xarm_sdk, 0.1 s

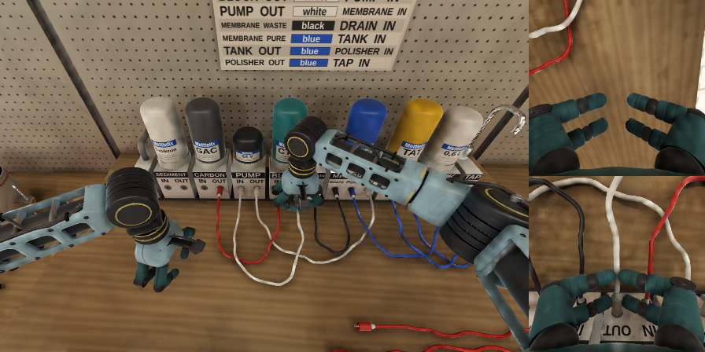R 530 -82 63, 2 -1 -100, -1 100 -1, 1, tips 19 -8 109, 19 9 109, -19 13 108, -19 -13 108. L 365 190 75, 0 -1 -100, -97 26 0, 22, tips 19 19 109, 19 -19 109, -19 -19 109, -19 19 109. Base. Head 0 45. Camera 135 1 569, 71 0 -71, 0 -100 0
right.set_servo_cartesian([529.6, -82.2, 62.7, -179.7, 1.3, -179.3])
right.set_gripper_position(9)
right.move_thumb(18.6, -8.3, 109.0)
right.move_index(18.6, 9.0, 109.0)
right.move_middle(-18.6, 13.1, 108.5)
right.move_ring(-18.6, -13.3, 108.1)
left.set_servo_cartesian([365.3, 189.6, 74.8, -179.8, -0.3, -105.2])
left.set_gripper_position(165)
left.move_thumb(18.6, 18.8, 108.9)
left.move_index(18.6, -19.1, 109.5)
left.move_middle(-18.6, -18.8, 109.4)
left.move_ring(-18.6, 18.9, 109.1)
base.move(0.0, 0.0, 0.0)
head.move(0.0, 45.0)

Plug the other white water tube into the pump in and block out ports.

right.set_servo_cartesian([535.7, -82.6, 52.1, -179.8, 1.4, -179.2])
right.set_gripper_position(0)
right.move_thumb(18.6, -5.8, 107.4)
right.move_index(18.6, 5.7, 106.4)
right.move_middle(-18.6, 9.8, 106.7)
right.move_ring(-18.6, -10.1, 106.5)
left.set_servo_cartesian([342.8, 199.0, 57.8, -180.2, 0.1, -95.4])
left.set_gripper_position(164)
left.move_thumb(18.6, 18.4, 108.8)
left.move_index(18.6, -18.6, 109.4)
left.move_middle(-18.6, -18.9, 109.3)
left.move_ring(-18.6, 18.5, 109.0)
base.move(-0.1, 0.0, 0.0)
head.move(0.0, 44.8)
